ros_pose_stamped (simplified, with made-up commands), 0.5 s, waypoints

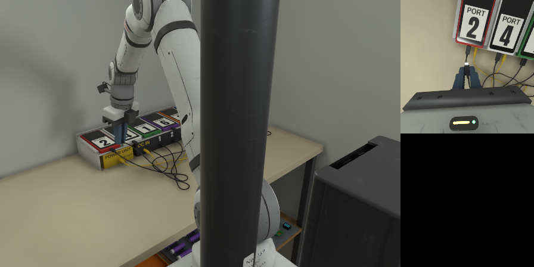R 666 -86 125, 16 7 -98, 35 -94 -1, 11. Base. Camera -245 320 600, 70 -57 -43, -63 -78 0
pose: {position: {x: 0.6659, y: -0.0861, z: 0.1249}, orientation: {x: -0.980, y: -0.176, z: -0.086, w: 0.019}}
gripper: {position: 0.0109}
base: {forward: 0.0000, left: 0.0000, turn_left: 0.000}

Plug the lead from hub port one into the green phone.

pose: {position: {x: 0.6621, y: -0.2256, z: 0.1058}, orientation: {x: -0.993, y: -0.079, z: -0.086, w: 0.012}}
gripper: {position: 0.0000}
